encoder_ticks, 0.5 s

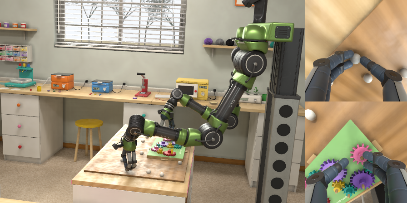R joints 1 0 117 31 -90 134, 486 -173 838, 0 -1 -100, -62 -79 0, 28, tips 0 -24 146, 12 21 146, -12 22 147. L joints 15 19 85 36 -85 118, 607 299 792, 0 0 -100, 65 -76 0, 12, tips 0 16 145, 12 -13 147, -12 -13 146. Torso joints 573. Base. Camera 255 1837 1434, 16 -97 -20, -98 -17 4
2061,2048,3380,2396,1022,3578,28,0,-24,146,12,21,146,-12,22,147,2222,2260,3018,2453,1079,3392,12,0,16,145,12,-13,147,-12,-13,146,573,0,0,2048

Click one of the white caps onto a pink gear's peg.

1984,2228,3193,2388,1042,3594,28,0,-23,145,12,21,146,-12,22,147,2078,2186,3208,2393,1058,3571,0,0,0,138,12,1,141,-12,-1,142,573,0,0,2048
